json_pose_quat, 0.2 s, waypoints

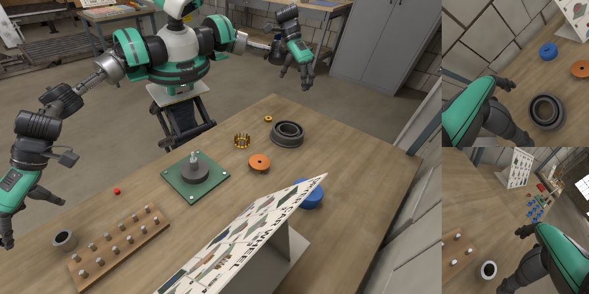R 543 -608 1012, -2 -9 -100, 49 -87 7, 96, tips 15 -12 123, 24 105 124, 6 106 125, -10 40 66, -21 39 60. L 499 247 1103, 0 0 -100, -100 0 0, 96, tips 15 12 123, 24 -105 124, 6 -106 125, -10 -40 67, -21 -39 59. Base. Camera 985 -397 1471, -61 41 -68, 55 83 0
{"right": {"position": [0.543, -0.608, 1.012], "rotation": [0.041, 0.966, 0.253, -0.022], "gripper": 0.096, "thumb": [0.015, -0.012, 0.123], "index": [0.024, 0.105, 0.124], "middle": [0.006, 0.106, 0.125], "ring": [-0.010, 0.040, 0.066], "little": [-0.021, 0.039, 0.060]}, "left": {"position": [0.499, 0.247, 1.103], "rotation": [0.000, 0.707, -0.707, 0.000], "gripper": 0.096, "thumb": [0.015, 0.012, 0.123], "index": [0.024, -0.105, 0.124], "middle": [0.006, -0.106, 0.125], "ring": [-0.010, -0.040, 0.067], "little": [-0.021, -0.039, 0.059]}, "base": [0.000, 0.000, 0.000]}

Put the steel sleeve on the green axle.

{"right": {"position": [0.540, -0.603, 1.010], "rotation": [0.009, 0.974, 0.226, -0.005], "middle": [0.005, 0.106, 0.125]}, "left": {"index": [0.024, -0.106, 0.124], "middle": [0.005, -0.106, 0.125], "ring": [-0.010, -0.040, 0.066]}}
